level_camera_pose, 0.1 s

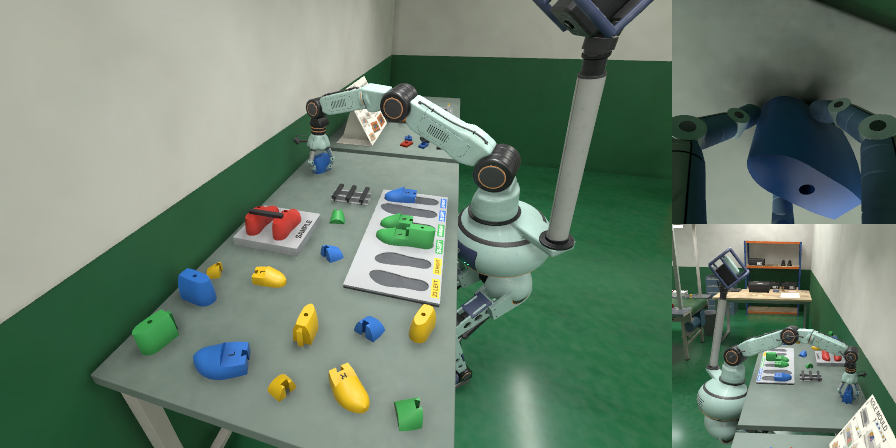R -81 578 1367, -3 100 1, 51 1 86, 51, tips 0 -31 145, 31 16 146, -31 16 146. Base. Camera 598, -1 54 84, 100 1 0
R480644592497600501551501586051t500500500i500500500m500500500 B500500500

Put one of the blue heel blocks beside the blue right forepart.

R480643592496600501551501586036t500510497i482492494m518492494
